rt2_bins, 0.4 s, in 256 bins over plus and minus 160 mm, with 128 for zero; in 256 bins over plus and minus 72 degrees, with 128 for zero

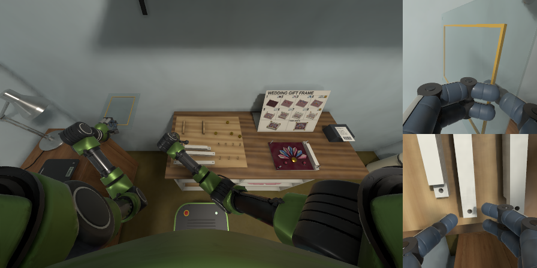R 489 156 874, 0 0 -100, -100 5 0, 29, tips 0 -24 146, 12 23 146, -12 23 147. L 578 485 1061, 93 1 -38, -38 0 -93, 0, tips 0 24 145, 12 19 116, -12 19 116. Base. Head 0 57. Camera 119 2 1654, 53 0 -85, 0 -100 0

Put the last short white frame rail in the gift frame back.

0 129 126 102 128 127 127 196 128 128 128 128 128 128 128 128 128 128 128 128 128 128 128 254 128 128 128 128 128 128 128 128 128 128 128 128 128 128
